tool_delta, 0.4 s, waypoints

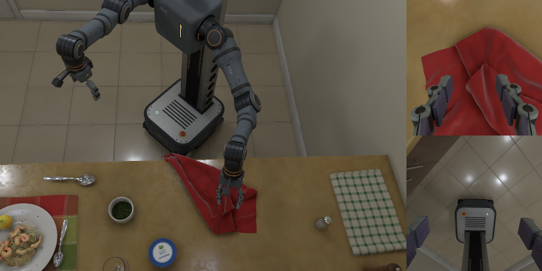R -342 1069 719, 0 100 0, -75 0 66, 106. L 196 1202 347, 4 88 -47, -95 18 26, 56. Camera 1295, 7 89 45, 100 -8 0

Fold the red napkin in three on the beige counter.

R500500500 L489505498498500458500
